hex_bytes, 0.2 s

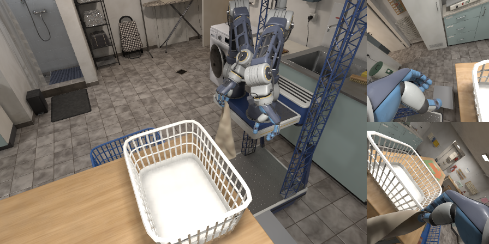R 144 603 862, -8 100 -4, -88 -9 -47, 0, tips 12 31 106, 14 41 105, 2 39 106, -11 38 102. L 254 579 624, -35 92 -15, -87 -26 41, 36, tips 13 -15 104, 18 -63 105, 3 -63 105, -10 -64 102. Camera 1825, -4 63 78, 100 6 0

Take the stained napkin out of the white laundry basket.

800800800800800800FFF80080080080080080080080080080080080085F7C47F38FE6E5AC28E1800800800800800800800800800800800800
